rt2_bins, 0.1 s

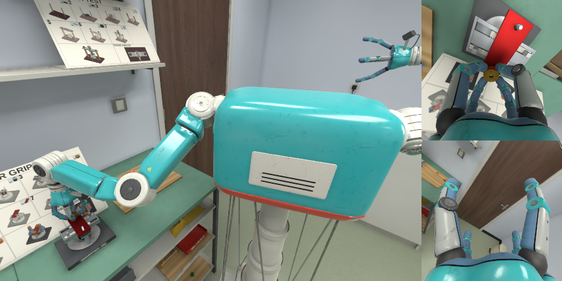R 363 -236 620, 31 94 -14, 94 -33 -8, 126, tips 0 -73 123, 72 0 123, 0 72 123, -72 0 123. L -243 687 119, 0 0 -100, -63 -77 0, 25, tips 0 18 124, 19 0 124, 0 -21 124, -19 0 124. Base. Camera -559 65 668, 85 28 -45, 31 -95 1

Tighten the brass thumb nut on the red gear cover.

0 128 128 128 128 128 128 0 128 128 128 128 128 128 128 128 128 128 128 128 128 128 128 128 128 86 239 128 122 125 120 128 123 128 136 123 137 128 123 128 128 128
